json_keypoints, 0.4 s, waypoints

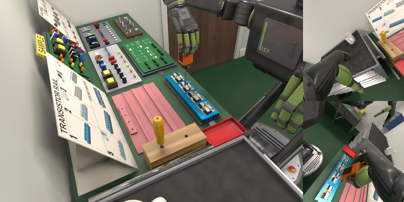R 385 -155 1019, 3 -2 -100, 8 100 -1, 36, tips 18 19 124, 21 69 125, 4 70 125, -13 70 121, -27 65 109. L 458 288 1124, 0 0 -100, -100 0 0, 96, tips 15 12 123, 21 -106 124, 4 -106 125, -13 -107 122, -28 -104 102. Base. Camera 814 425 1431, -30 -67 -68, -87 49 -10
{"right": {"points": [381.9, -153.0, 1138.7, 382.9, -182.9, 1019.2, 387.4, -127.0, 1018.3], "thumb": [18.2, 18.6, 124.3], "index": [21.1, 68.8, 125.5], "middle": [4.2, 70.5, 125.4], "ring": [-13.2, 70.3, 120.7], "little": [-27.4, 65.1, 109.4]}, "left": {"points": [458.0, 288.6, 1243.9, 399.8, 288.4, 1124.0, 515.8, 288.5, 1123.8], "thumb": [15.0, 12.0, 123.1], "index": [21.1, -105.6, 124.2], "middle": [4.0, -106.2, 125.3], "ring": [-12.6, -106.9, 121.5], "little": [-28.1, -104.4, 102.2]}, "base": [0.0, 0.0, 0.000]}

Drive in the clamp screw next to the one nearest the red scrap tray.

{"right": {"points": [382.5, -154.4, 1137.7, 383.8, -177.6, 1018.1, 384.9, -136.4, 1017.3], "thumb": [26.7, 44.6, 117.4], "index": [19.6, 58.0, 122.4], "middle": [4.1, 61.3, 122.3], "ring": [-13.2, 68.1, 120.6], "little": [-27.4, 65.0, 109.4]}, "left": {"points": [457.2, 288.4, 1244.2, 399.0, 288.2, 1124.3, 515.0, 288.3, 1124.2]}, "base": [-0.3, 0.8, -0.001]}
